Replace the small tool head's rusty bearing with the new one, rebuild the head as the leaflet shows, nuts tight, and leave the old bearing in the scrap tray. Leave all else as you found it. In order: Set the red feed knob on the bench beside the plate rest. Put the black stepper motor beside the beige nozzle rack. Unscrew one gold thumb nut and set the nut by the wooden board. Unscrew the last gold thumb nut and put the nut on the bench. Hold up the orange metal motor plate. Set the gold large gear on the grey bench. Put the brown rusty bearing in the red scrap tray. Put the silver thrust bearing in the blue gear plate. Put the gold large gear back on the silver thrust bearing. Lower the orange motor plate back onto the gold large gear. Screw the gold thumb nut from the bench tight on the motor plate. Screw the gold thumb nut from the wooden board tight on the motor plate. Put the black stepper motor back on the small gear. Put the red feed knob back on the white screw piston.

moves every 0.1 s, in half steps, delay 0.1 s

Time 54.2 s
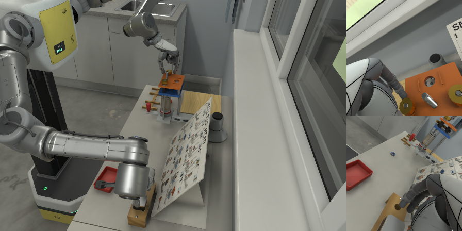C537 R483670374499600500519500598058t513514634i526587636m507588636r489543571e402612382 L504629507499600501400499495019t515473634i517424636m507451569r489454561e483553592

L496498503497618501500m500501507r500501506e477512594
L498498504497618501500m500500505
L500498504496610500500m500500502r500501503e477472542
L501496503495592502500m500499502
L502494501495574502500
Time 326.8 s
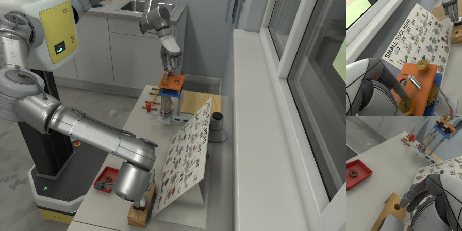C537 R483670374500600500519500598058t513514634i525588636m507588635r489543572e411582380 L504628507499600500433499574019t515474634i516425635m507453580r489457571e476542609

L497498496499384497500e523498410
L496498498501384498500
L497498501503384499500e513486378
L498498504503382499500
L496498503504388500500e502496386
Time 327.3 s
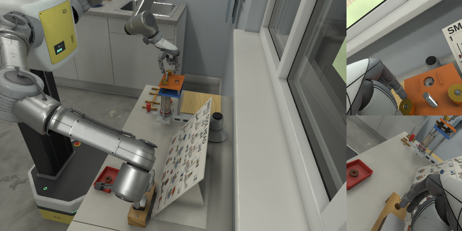C537 R483670373500600500519500598058t513514634i525588636m507588635r489543572e411582380 L504628506500600498402499479019t515474634i516425635m507453580r489457571e480543588

L496500503504404500500
L495498502504428500500
L494498503504460500500
hold
hold
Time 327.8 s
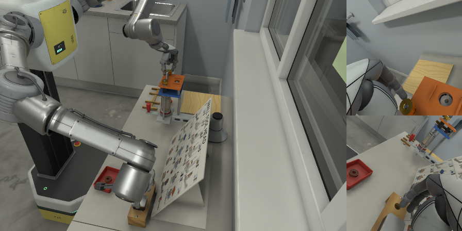C537 R483670373500600500519500598058t513514634i525588636m507588635r489543572e411582380 L504628506501600500434500425019t515474634i516425635m507453580r489457571e481543570

Lt501497500i500503500
Lt501494500i500505500
Li500505500
Lt501495500i500505500
Lt500499500i500502500
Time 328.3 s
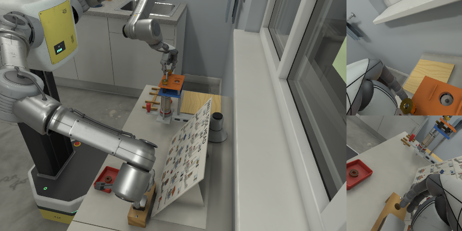C537 R483670373500600500519500598058t513514634i525588636m507588635r489543572e411582380 L504628507501600501434501425012t515469635i516428636m507453580r489457571e480543569

Lt501494498i501507498m500500499r500500499
Lt501489496i502512496m500500496r500500497
Lt501486496i502514496
L499498502t501486496m500500497r500500497
Lt501486496m500500497r500500497
Lt501486496m500500497r500500497
Lt501487496m500500497r500499497
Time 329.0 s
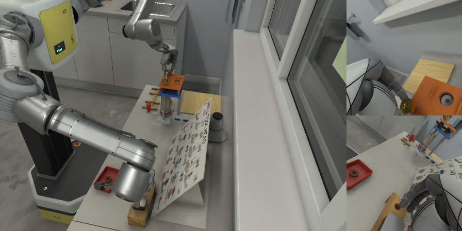C537 R483670374500600500519500598058t513514634i525588636m507588635r489543572e411582380 L504628507500600501434501425010t516468634i517430635m507453575r489456567e480543569

Lt501487496m500500497r500499497
Lt501487496m500500497r500499497
Lt501487496m500500497r500499497
L499498502500512500500t501487496m500500497
L498498504500534500500t501487497m500499498r500499498
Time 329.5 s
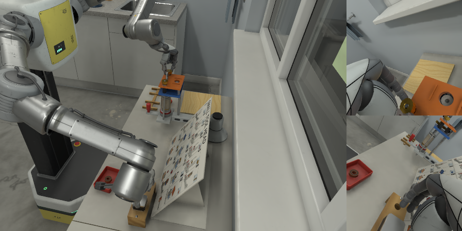C537 R483670374500600500519500598058t513514634i525588636m507588635r489543572e411582380 L504628507500600501434501425010t516468634i517430635m507453570r489455562e480543569

L498498504497564501500t501487497m500499498r500499499e501496548
L498498504497592501500t501487497m500499499
L498498504499610502500t501487496
L498498504499616502500t501487496e496512609
L496500503497618501500t501487496i502514496
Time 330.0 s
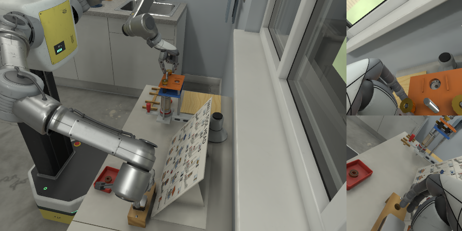C537 R483670374500600500519500598058t513514634i525588636m507588635r489543572e411582380 L504628507500600501402500478010t516467634i517430635m507452568r489454560e481543584

L497498501497618501500t501487497e485516605
L496500503497616501500t501488497
L496500503496616503500t501488497e478490563
L496500503496600503500t501488497
L495498502496568503500t500488497e485458494
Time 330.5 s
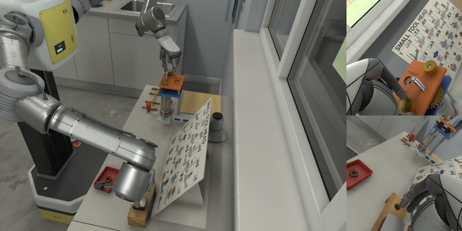C537 R483670374500600500519500598058t513514634i525588636m507588635r489543572e411582380 L504628507500600502433499574010t516467634i516429635m507452568r489454560e477544607

L495498502496544503500t500488497e487450473
L493500501498536504500t500488497e486436450
L499498502499534502500t500488496e485436438
L500498500498534499500t500488496e501490476
L497498501500536500500t500488496e519550519
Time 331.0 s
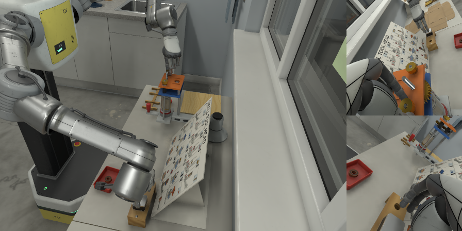C537 R483670374500600500519500598058t513514634i525588636m507588635r489543572e411582380 L504628507500600500473500596010t516467634i516429635m507452568r489454560e472530601

L495500504502550501500t501486496i502512496
L495500504501566503500t501486496
L495498502501576503500t501487496i502513496
L495498502501590503500t500487497e537600468
L495498502501606503500t500488497i502514496
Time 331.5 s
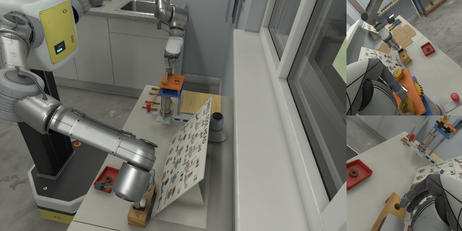C537 R483670374500600500519500598058t513514634i525588636m507588635r489543572e411582380 L505628507501600500522500598010t516467634i517430635m507452568r489454560e479550607

L495498502501616503500t500488497e535572405
L495498502501616503500t500487496
L495498502502604501500t500487496e516528389
L495498502502586501500t500489497i501511497
L496498503503552499500t500495499i500503499
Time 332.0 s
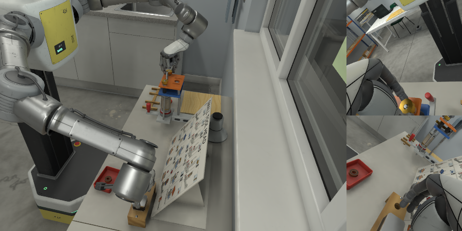C537 R483671373500600500519500598058t513514634i525588636m507588635r489543572e411582380 L504628507499600499593501537011t515468634i516431635m507452568r489454560e486565587

L496498503503522499500t500499500i500499500
Lt500499500i500498500
L498498504503496499500t500499500i500498500
L498500504503476499500t500499499i500498500
L498500504501454498500t500501499i500497500
